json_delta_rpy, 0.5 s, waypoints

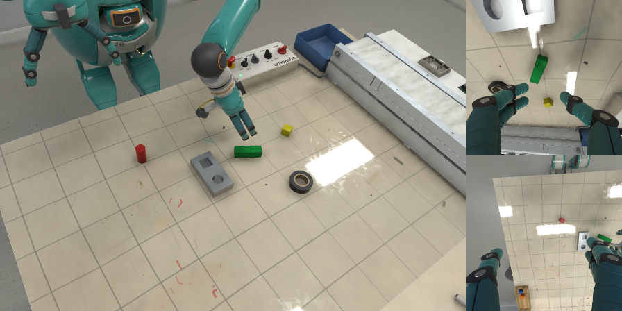R 540 -243 347, 0 0 -100, 0 100 0, 126, tips 0 -75 146, 12 74 147, -12 74 147. L 631 96 106, 13 40 -91, -98 19 -6, 48, tips 0 33 145, 12 -32 147, -12 -32 146. Camera 1102 -325 774, -47 40 -79, 55 83 10

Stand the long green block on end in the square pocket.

{"right": {"position": {"x": -0.1, "y": 0.0, "z": 0.0}}, "left": {"position": {"x": 15.0, "y": -3.6, "z": -47.9}, "rotation": {"roll": 3.9, "pitch": 2.6, "yaw": -16.8}, "grip": 0.39, "thumb": {"thumb_x": 0.0, "thumb_y": -0.5, "thumb_z": -0.3}, "index": {"index_x": 0.0, "index_y": -0.5, "index_z": -0.4}, "middle": {"middle_x": 0.0, "middle_y": -0.3, "middle_z": 0.1}}}
